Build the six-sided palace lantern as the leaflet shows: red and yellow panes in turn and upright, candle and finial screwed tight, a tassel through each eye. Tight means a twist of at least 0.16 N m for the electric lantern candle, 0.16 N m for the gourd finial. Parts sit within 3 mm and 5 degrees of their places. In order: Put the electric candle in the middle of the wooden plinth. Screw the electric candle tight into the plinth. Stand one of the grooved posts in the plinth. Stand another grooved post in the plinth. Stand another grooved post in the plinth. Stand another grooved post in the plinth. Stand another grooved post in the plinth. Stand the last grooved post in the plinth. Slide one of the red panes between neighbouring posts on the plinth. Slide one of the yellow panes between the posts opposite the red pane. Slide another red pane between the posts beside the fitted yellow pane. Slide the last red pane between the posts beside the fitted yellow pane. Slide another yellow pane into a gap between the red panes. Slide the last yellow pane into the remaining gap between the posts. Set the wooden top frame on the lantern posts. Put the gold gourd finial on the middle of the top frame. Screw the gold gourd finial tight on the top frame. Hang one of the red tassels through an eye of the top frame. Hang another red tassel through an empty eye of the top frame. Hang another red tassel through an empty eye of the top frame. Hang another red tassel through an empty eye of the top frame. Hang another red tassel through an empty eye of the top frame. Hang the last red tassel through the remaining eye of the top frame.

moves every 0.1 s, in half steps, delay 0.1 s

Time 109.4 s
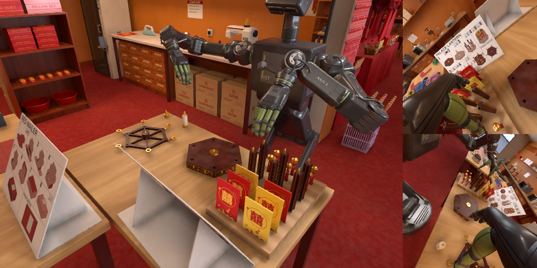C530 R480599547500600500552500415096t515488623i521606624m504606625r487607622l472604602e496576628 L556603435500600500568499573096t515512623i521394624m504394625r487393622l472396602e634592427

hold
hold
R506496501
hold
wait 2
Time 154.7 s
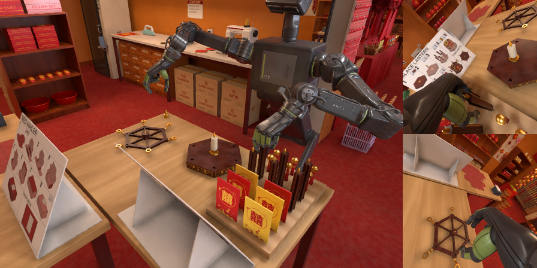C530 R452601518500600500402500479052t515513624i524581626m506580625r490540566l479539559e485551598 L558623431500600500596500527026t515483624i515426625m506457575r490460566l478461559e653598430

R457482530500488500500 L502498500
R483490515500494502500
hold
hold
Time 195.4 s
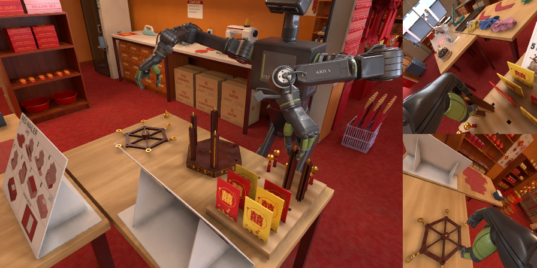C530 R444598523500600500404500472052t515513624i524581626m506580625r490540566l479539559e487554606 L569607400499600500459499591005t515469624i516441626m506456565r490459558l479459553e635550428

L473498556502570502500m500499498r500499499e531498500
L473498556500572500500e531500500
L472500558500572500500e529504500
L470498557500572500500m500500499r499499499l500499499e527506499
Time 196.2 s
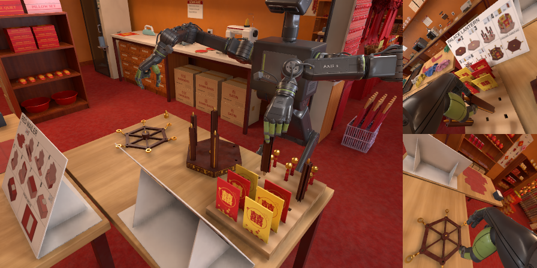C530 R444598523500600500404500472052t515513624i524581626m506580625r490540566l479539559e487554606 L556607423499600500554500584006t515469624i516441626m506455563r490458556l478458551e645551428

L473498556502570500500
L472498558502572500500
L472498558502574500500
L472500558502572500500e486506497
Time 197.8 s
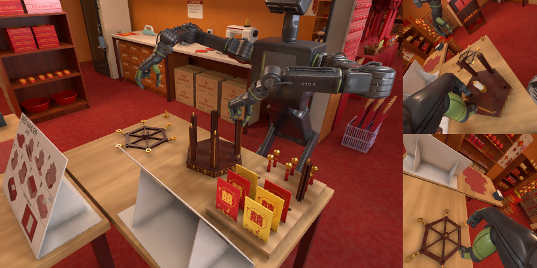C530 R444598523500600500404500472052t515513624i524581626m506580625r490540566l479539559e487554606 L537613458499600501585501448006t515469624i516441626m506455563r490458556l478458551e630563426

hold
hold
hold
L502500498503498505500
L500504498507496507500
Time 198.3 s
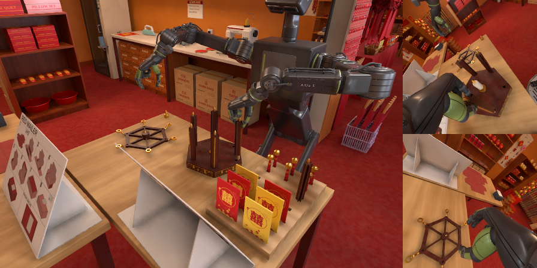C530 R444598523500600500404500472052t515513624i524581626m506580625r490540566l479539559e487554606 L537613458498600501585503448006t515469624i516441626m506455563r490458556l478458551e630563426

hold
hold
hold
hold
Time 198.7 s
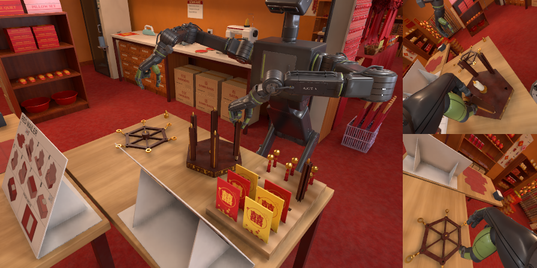C530 R444598523500600500404500472052t515513624i524581626m506580625r490540566l479539559e487554606 L537614458496600504586505449006t515469624i516441626m506455563r490458556l478458551e631565425

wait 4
L502498502
L504502503
L504504503
L504508501
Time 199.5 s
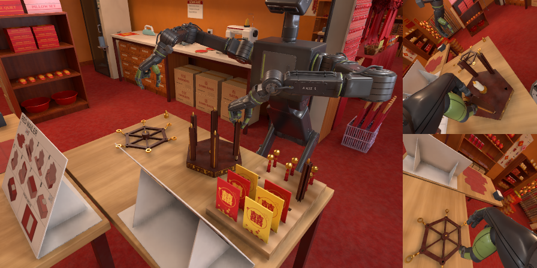C530 R444598523500600500404500472052t515513624i524581626m506580625r490540566l479539559e487554606 L537614458496600504586505449006t515469624i516441626m506455563r490458556l478458551e631565425

L502508500
L502508500
L504508501
L504510501
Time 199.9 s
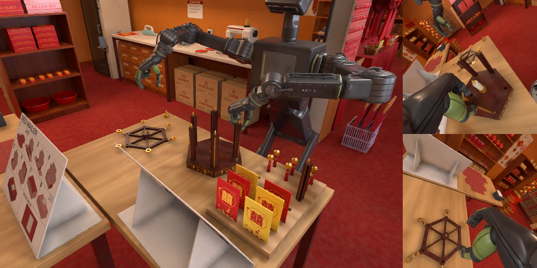C530 R444598523500600500404500472052t515513624i524581626m506580625r490540566l479539559e487554606 L537617458496600503586505449006t515469624i516441626m506455563r490458556l478458551e631566425

L504510499
L502510498
L502508498
L502508500
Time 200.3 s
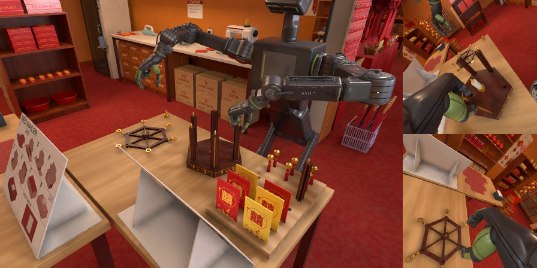C530 R444598523500600500404500472052t515513624i524581626m506580625r490540566l479539559e487554606 L537619458496600504586505449006t515469624i516441626m506455563r490458556l478458551e631567425

L502508500502500500500
L502506500
L504500501500500500500
L504498501
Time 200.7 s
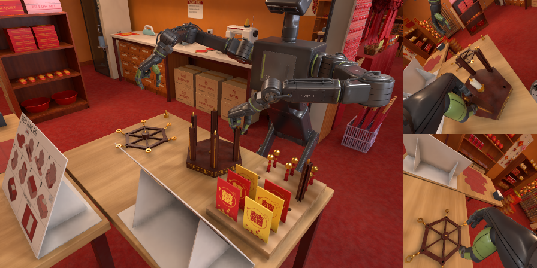C530 R444598523500600500404500472052t515513624i524581626m506580625r490540566l479539559e487554606 L537621458496600504586506449006t515469624i516441626m506455563r490458556l478458551e631568425

hold
Lt502489497i502511496r500499500
Lt501496499i501504499
L502500498t500501500i500499500r500501500
L502498498t500503500i500497500r500501500
L504494501t500505500i499495500
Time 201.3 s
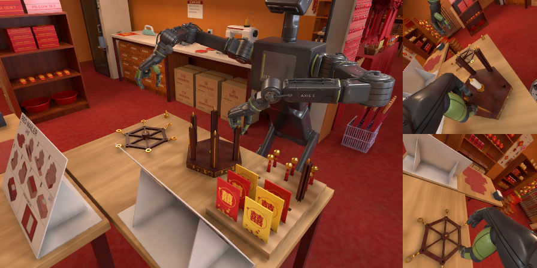C530 R444598523500600500404500472052t515513624i524581626m506580625r490540566l479539559e487554606 L537621458496600504586505449008t515470624i516440626m506455563r490458556l478458551e631568425

L502470500t500515500i499483499m500500502r500501502l500501501e498484502
L502444498t500511500i499486499m500501507r500501506l501502505e502470502
L509432494500496500500t500506500i500491500m500501505r500500505l500502504
L518436483500492500500i500498500m500500506r500501503l501502506
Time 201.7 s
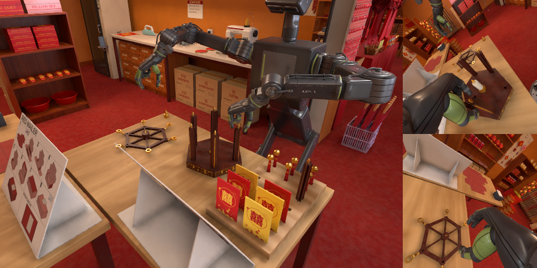C530 R444598523500600500404500472052t515513624i524581626m506580625r490540566l479539559e487554606 L537615458496600504586505449025t515482624i515426625m506456565r490459558l478459552e631565425

L536456464500484498500m500500506r500500502
L554476443500476498500r500500502l501500504
L570492424498468498500r500500502l500500502e583496504
L581496410498462498500r500500502e594498510
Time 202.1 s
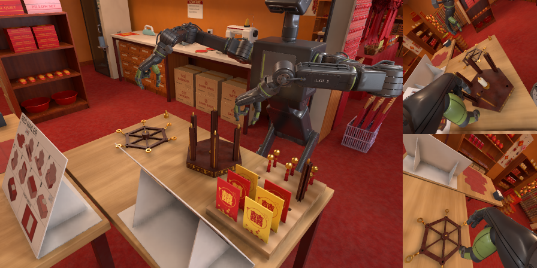C530 R444599523500600500404500472052t515513624i524581626m506580625r490540566l479539559e487554606 L544605450497600504591505459027t515482624i515424625m506456573r490459563l479461558e640562426

L586498407498460498500r500500502e595508515
L588498407498458498500r500500502e590512520
L586498407498460498500e581512522
L586500407499460496500e573514525
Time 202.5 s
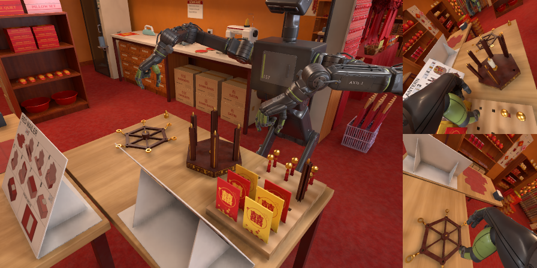C530 R444598523500600500404500472052t515513624i524581626m506580625r490540566l479539559e487554606 L564605428497600502600503491027t515482624i515424625m506456574r490459565l478461559e665564430

L581498410498460498500e560514524
L578500414498462498500e551516522
L565512431498470498500e541512520
L546530452498478498500
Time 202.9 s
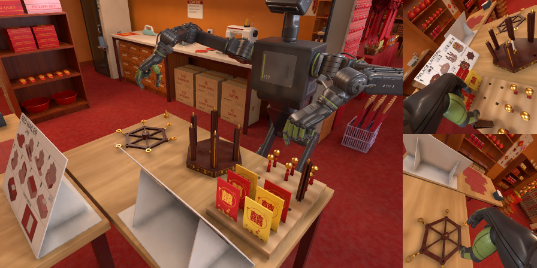C530 R444598523500600500404500472052t515513624i524581626m506580625r490540566l479539559e487554605 L581606409498600501598502520027t515482624i515424625m506456574r490459566l478461559e677566435

L526546473498488498500
L513558488498494500500
L505560497
L502546502500500500500
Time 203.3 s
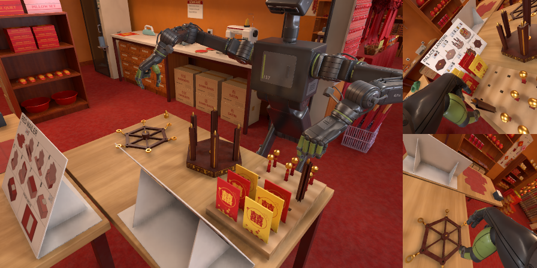C530 R444598523500600500404500472052t515513624i524581626m506580625r490540566l479539559e487554605 L586615403499600501596501528027t515482624i515424625m506456574r490459566l478461559e679569436

L501526504
hold
hold
hold
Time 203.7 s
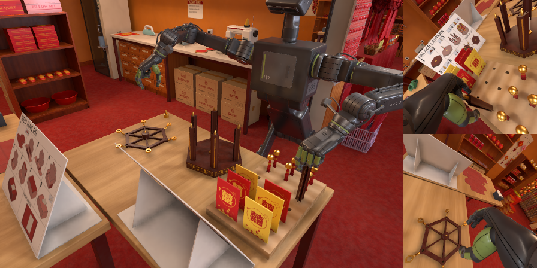C530 R444598523500600500404500472052t515513624i524581626m506580625r490540566l479539559e487554605 L586622403499600501596501528027t515482624i515424625m506456574r490459566l478461559e679570436

hold
hold
L500498502
L498496502
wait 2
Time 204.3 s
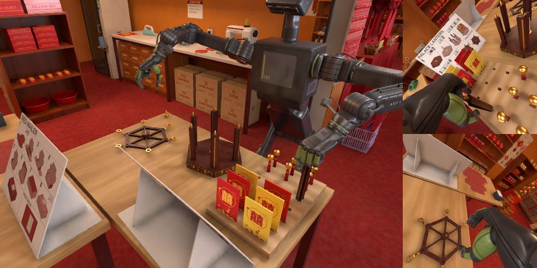C530 R444598523500600500404500472052t515513624i524581626m506580625r490540566l479539559e487554605 L585622403499600501596501528027t515482624i515424625m506456574r490459566l478461559e679570436

hold
L502500500t500489500i500510500
Lt500488500i500512500
L502500502t500489500i500512500
Lt500499500i500503500
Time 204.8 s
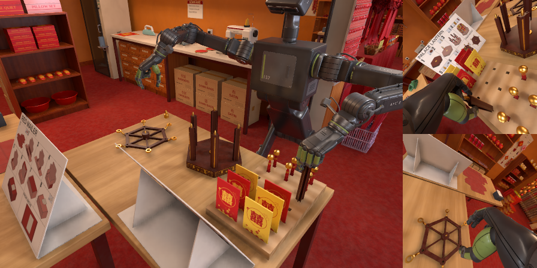C530 R444598523500600500404500472052t515513624i524581626m506580625r490540566l479539559e487554605 L585622403499600501596501528011t515472624i515435626m506456574r490459566l478461559e679570436

L502496502t500494498i501506498m500500499r500500499l501500499
L502490500t501489496i502511496m500500497r500500497l501500497
L502466500t501486496i502512496
L502444500i502512497m500500497r500500497
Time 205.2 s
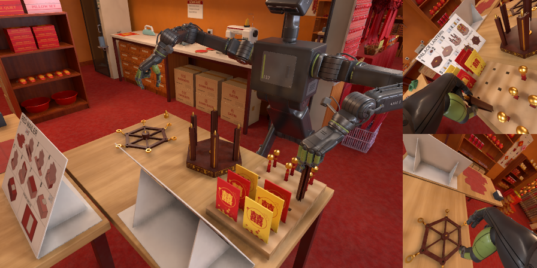C530 R444598523500600500404500472052t515513624i524581626m506580625r490540566l479539559e487554605 L585619403499600501596501528009t515471624i515436625m507456572r490459563l479461557e679570436

L499434504500502500500m500500497r500500497l501499497
L494436509500506500500m500500497
L482456519500514500500m500500497r500500497
L471478531500524500500t502488497m500500497r500499497l500500498
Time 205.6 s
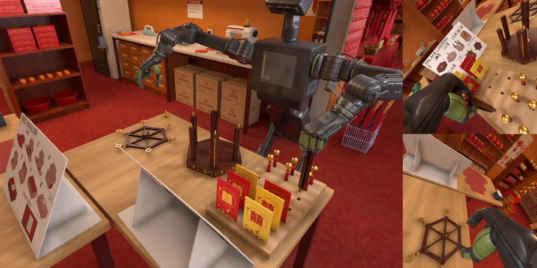C530 R444598523500600500404500472052t515513624i524581626m506580625r490540566l479539559e487554605 L585608404498600500597501525009t515470624i516436625m507456568r490459561l479460554e679568436

L456492548500536500500e467486483
L443498562500546500500m500500497r500499497l500499498e453482478
L430498578500558500500e436484473
L425500589500566500500e422492470
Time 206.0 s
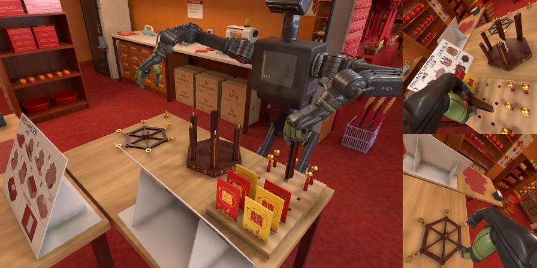C530 R444598523500600500404500472052t515513624i524581626m506580625r490540566l479539559e487554605 L572607418499600500599501489009t516470624i516436625m507456565r490458557l479459552e668565431

L428498598500570500500m500499498r499499499l500499499e416494473
L434498605500572500500e411494478
L445498613502574500500e407496484
L455498615502572500500e406496490
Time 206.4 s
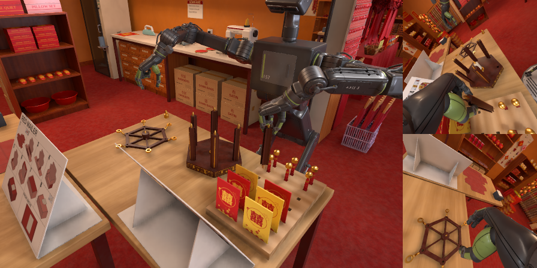C530 R444599523500600500404500472052t515513624i524581626m506580625r490540566l479539559e487554606 L558607437500600500584500446010t516470624i516436625m507455563r490458556l478458551e653563427

L460496620502572502500
L462498619500572502500
L461498615500570500500
L459498606502564500500e386500518
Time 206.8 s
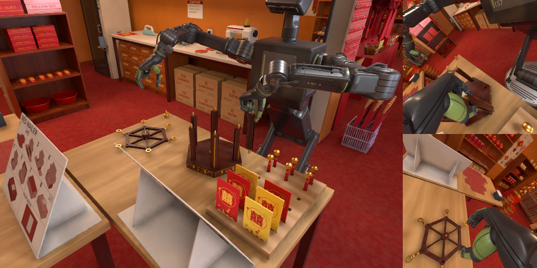C530 R444598523500600500404500472052t515513624i524581626m506580625r490540566l479539559e487554606 L548607465499600500538500407010t516470624i516436625m507455563r490458556l478458551e626564426

L462498588502556500500
L465498573500548500500
L474502550500534500500
L481510533500522500500
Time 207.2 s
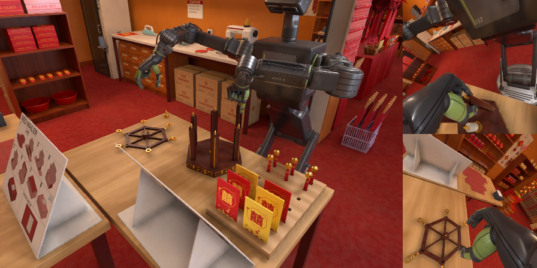C530 R444599523500600500404500472052t515513624i524581626m506580625r490540566l479539559e487554606 L540607481500600500503500400010t516470624i516436625m507455563r490458556l478458551e606564432

L491526516500512502500
L498536508e485516505
L502526500e496508501
L504508501502500500500
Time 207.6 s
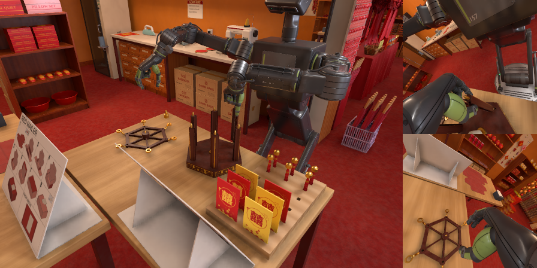C530 R444598523500600500404500472052t515513624i524581626m506580625r490540566l479539559e487554605 L538613483499600500498500400010t516470624i516436625m507455563r490458556l478458551e603567433

hold
L502496500500500500500
hold
hold
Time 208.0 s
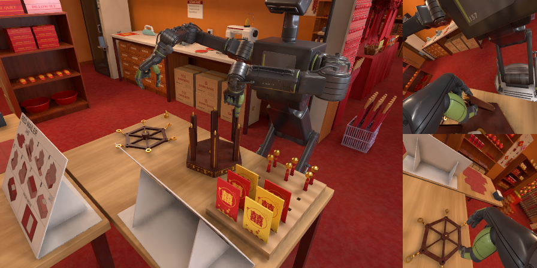C530 R444598523500600500404500472052t515513624i524581626m506580625r490540566l479539559e487554606 L538613484499600501498501400010t516470624i516436625m507455563r490458556l478458551e603567433

L504502501
L504508501
L504510501
L502508500
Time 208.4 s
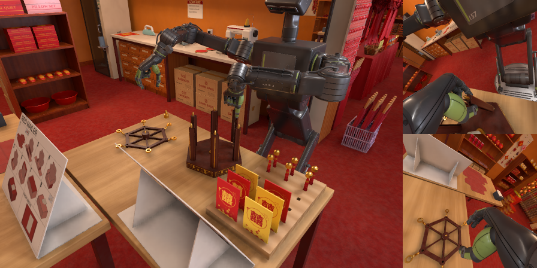C530 R444598523500600500404500472052t515513624i524581626m506580625r490540566l479539559e487554606 L538614484499600501498501400010t516470624i516436625m507455563r490458556l478458551e603568433

L502508500
L502508500
L504508499
L504510499
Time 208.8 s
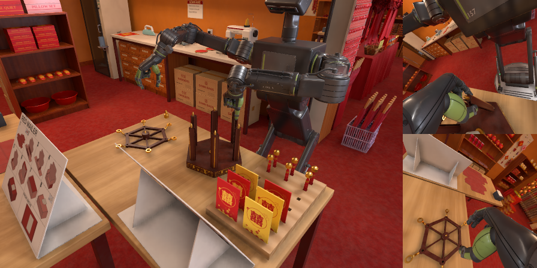C530 R444598523500600500404500472052t515513624i524581626m506580625r490540566l479539559e487554606 L538617484499600501498501400010t516470624i516436625m507455563r490458556l478458551e603569433

L504510499502498500500
L502508498
L502508498
L502510498
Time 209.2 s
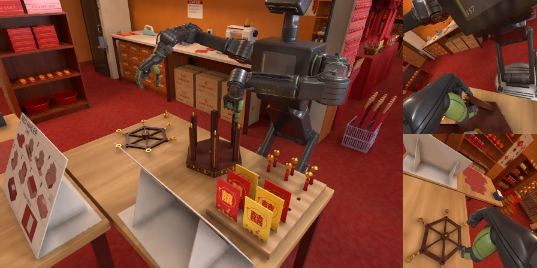C530 R444598523500600500404500472052t515513624i524581626m506580625r490540566l479539559e487554606 L538619483499600502499502400010t516470624i516436625m507455563r490458556l478458551e603571433

L504508499502500500500
hold
hold
hold
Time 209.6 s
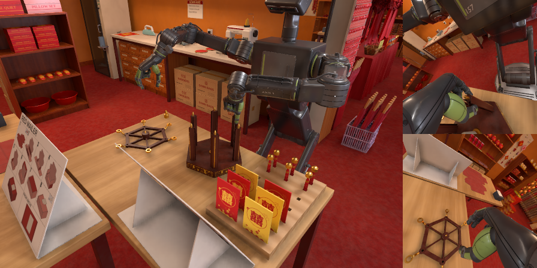C530 R444598523500600500404500472052t515513624i524581626m506580625r490540566l479539559e487554606 L538621483499600502499502400010t516470624i516436625m507455563r490458556l478458551e604572433

hold
hold
L504500499
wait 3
Lt501493498i501507498
Lt500499500i500501500
Lt500502500i500498500
L504496501t500504500i500496500
L504478501t500509500i500491500m500501502r500501502l500501501
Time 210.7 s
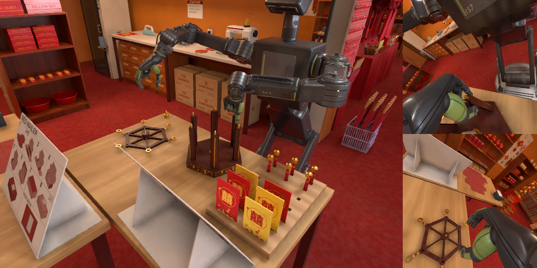C530 R444598523500600500404500472052t515513624i524581626m506580625r490540566l479539559e487554606 L538621483499600502499502400013t515473624i516434625m507455563r490458556l478458551e604572433

L502458498m500501506r500500504l500501503e495474503
L502440498r500501503l500501503e497464504
L502430500m500500506r500501506l501501505
L502434500m499500506
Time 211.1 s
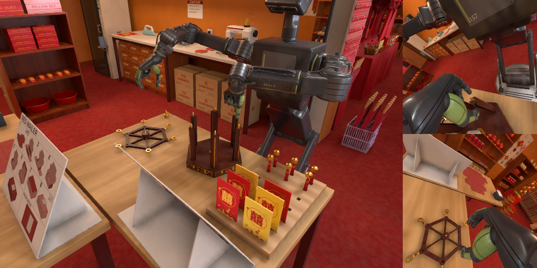C530 R444598523500600500404500472052t515513624i524581626m506580625r490540566l479539559e487554606 L538609483499600502499502400024t515480624i516426626m507456569r490459561l478460555e604566433

L504448501r500501505l500500503
L504470501m500500503r500500502l500500502
Lr500500502l500500502
hold
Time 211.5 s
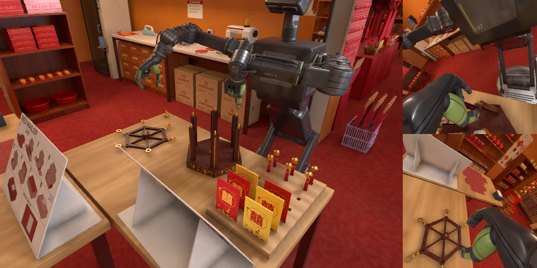C530 R444598523500600500404500472052t515513624i524581626m506580625r490540566l479539559e487554606 L538602483499600503498503400024t515481624i516426626m506456574r490460566l478460559e604563434

hold
Lt500501500i500499500m500500501
Lt500507502i501491502m499499512
Lt499519502i504479502m498486535
Lt500526499i505477499m499463546
Lt500523497i506480496m501443536l501501501
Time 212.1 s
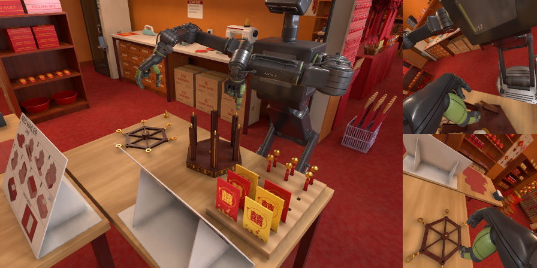C530 R444598523500600500404500472052t515513624i524581626m506580625r490540566l479539559e487554606 L538602483499600503498503400049t515494626i518409628m505451600r490460566l478460559e604563434

Li505489497m502452516
Lm501473502
Lm500490499
Lt500501500
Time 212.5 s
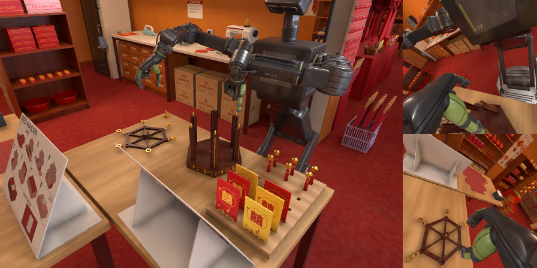C530 R444598523500600500404500472052t515513624i524581626m506580625r490540566l479539559e487554606 L538602483499600503498503400096t515511623i524396625m506396625r490460566l479461560e604563434

L502498498t500495501i500503501m500504500
L506498479498486500500t500483501i500512500m500512500
L513498456498468500500t500485501m500512500e547494481
L518500428500450500500t500488500i500509499m500512500e571494473
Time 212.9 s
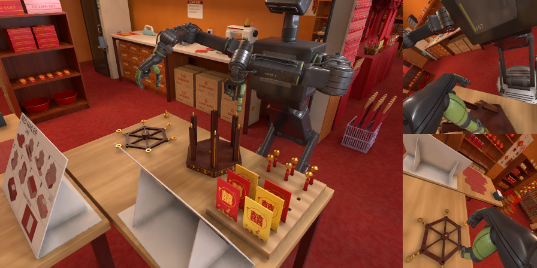C530 R444598523500600500404500472052t515513624i524581626m506580625r490540566l479539559e487554606 L538602481499600502502502400090t515505624i524401626m506400625r490460566l479461560e605563433

L522502409500436500500t500488500i500511500m500512500e587494472
L525508397500428500500t500486500i500513500m500512500e594498476
L525510397500426500500t500487500i500512500m500512500e595500482
L525514397500426500500t500490500i500512500m500512500e588500489
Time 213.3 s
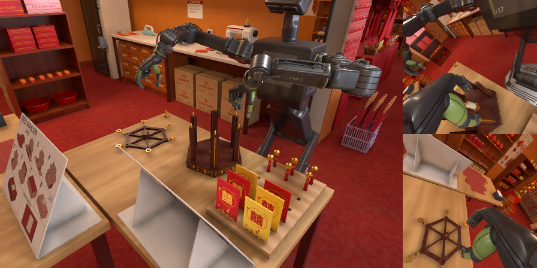C530 R444598523500600500404500472052t515513624i524581626m506580625r490540566l479539559e487554606 L542603463499600502545502411056t515488625i524417625m506416625r490460566l479461560e623562427

L523516396498426500500t500491500i500512500m500512500
L523518396498426500500t500501500i500502500m500502500
L523516394498426500500t501488497i499506499m500506498r500500498l500500498
L525516395498428500500t500496500i500504500m500505500r501500500l500500499e554494505
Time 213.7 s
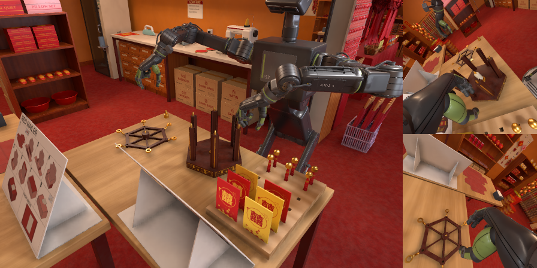C530 R444598523500600500404500472052t515513624i524581626m506580625r490540566l479539559e487554606 L547607441499600501585502448033t515477625i524430625m506429625r490460566l479461560e640562425

L525516397498428500500t500497500m500504500r500500501e542490506
L523514396498426500500t500501500i500501500m500500501r500500501l500500501e531490506
L523516396498426500500t501483496i499508498m500507498r500500498l500499499e520494504
L523516394498426500500t500497500i500502500m500502500r500500499l500500501e509488504
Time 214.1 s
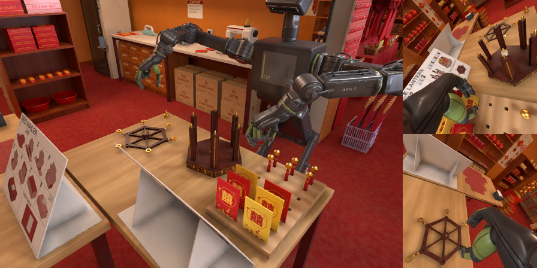C530 R444598523500600500404500472052t515513624i524581626m506580625r490540566l479539559e487554606 L552611415499600501600501506024t515472624i523434625m506432625r490460566l479461559e651560427

L523516396498426500500t501489497i500506499m500506498r500500498l500500499
L519516402498430500500t499509502i501496501m500497501r500500501l500500501
L517518414498438500500
L515532434498452500500
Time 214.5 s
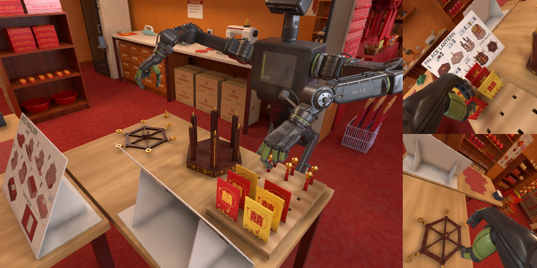C530 R444598523500600500404500472052t515513624i524581626m506580625r490540566l479539559e487554606 L556615393499600501583501555015t515466623i524437625m506436624r490460565l478461559e649559427

L511548455498466500500t500504501
L505552476498482500500
L504548493
L502528500e492504498
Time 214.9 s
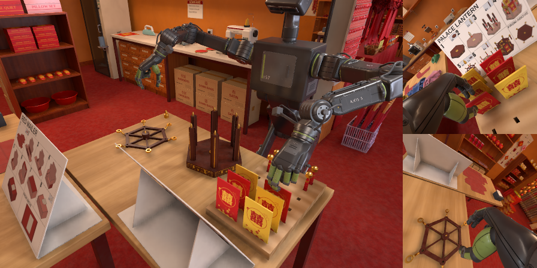C530 R444598523500600500404500472052t515513624i524581626m506580625r490540566l479539559e487554606 L558624385499600501570500572024t515473624i524434625m506434625r490460566l478461560e647562426

L502510502
hold
hold
hold
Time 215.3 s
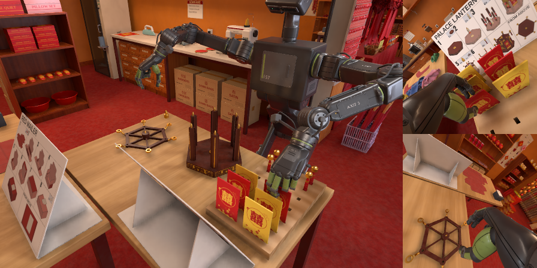C530 R444598523500600500404500472052t515513624i524581626m506580625r490540566l479539559e487554606 L558628384499600500570501572024t515473624i524434625m506434625r490460566l478461560e646562426

hold
Lt501488500i498507500m498508501
Lt502484499
Li498507500m498508500
Li499508499m500506499
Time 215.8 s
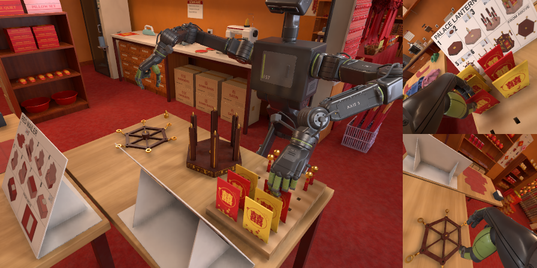C530 R444598523500600500404500472052t515513624i524581626m506580625r490540566l479539559e487554606 L558628384499600500570501572003t517459624i522441625m504441626r490460566l478461560e646562426

Li499508499
Lt500496499i499509498m501507499
Lt500493497i499511497m500508498
Lt500490495i499513495m500509497
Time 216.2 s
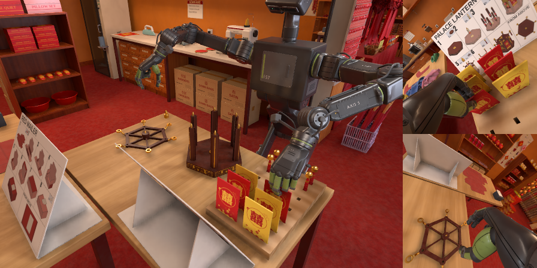C530 R444598523500600500404500472052t515513624i524581626m506580625r490540566l479539559e487554606 L558628385499600500570501572000t516461625i521446625m504446626r490460566l478461560e646562426

Lt500486494i499514494
Lt500482492i498511495m500505496
Lt501477491i498508496m500503497
hold
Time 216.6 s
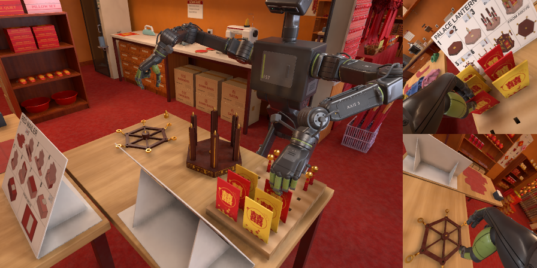C530 R444598523500600500404500472052t515513624i524581626m506580625r490540566l479539559e487554606 L558628384499600500570501572000t515461624i520447625m503447625r490460566l478461560e646562426

hold
L502494500
L502488500
L502468500
